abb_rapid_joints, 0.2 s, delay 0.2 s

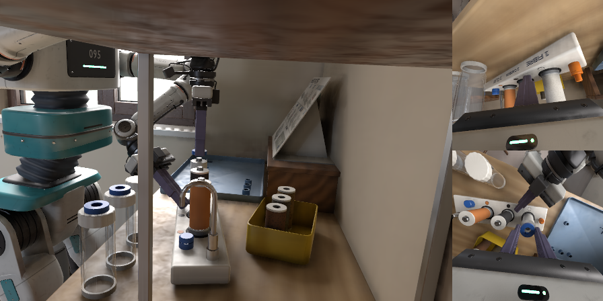R joints 107 7 -103 87 107 -81 57, 438 24 189, 0 0 -100, -34 94 0, 39. L joints 89 1 -131 122 -164 84 -51, 416 -32 57, 76 -24 -61, 30 95 0, 0. Torso joints 380. Base. Camera 707 -806 381, -23 95 -21, 97 24 5
T_ROB_R: MoveAbsJ [106.7,7.1,-102.6,86.5,107.2,-81.0,56.7], vmax, fine, tool0;
T_ROB_R: g_MoveTo 39.0;
T_ROB_L: MoveAbsJ [89.3,1.3,-131.2,121.9,-163.7,84.4,-51.0], vmax, fine, tool0;
T_ROB_L: g_MoveTo 0.0;
Set_torso [379.7];
Set_base [0.0,0.0,0.0];

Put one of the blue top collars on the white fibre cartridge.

T_ROB_R: MoveAbsJ [106.2,7.0,-102.9,86.6,106.7,-80.5,56.8], vmax, fine, tool0;
T_ROB_R: g_MoveTo 34.1;
T_ROB_L: MoveAbsJ [89.2,1.4,-131.3,121.7,-163.3,83.8,-51.2], vmax, fine, tool0;
